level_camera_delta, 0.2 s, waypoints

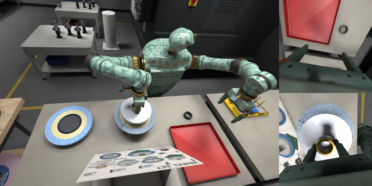R 40 562 406, -1 100 1, -14 -1 99, 58. L 516 501 372, -2 100 2, -15 -2 99, 110. Base. Camera 731, 7 74 67, 99 -10 0

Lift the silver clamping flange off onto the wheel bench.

R512462503499500500490 L500500500 B500500500
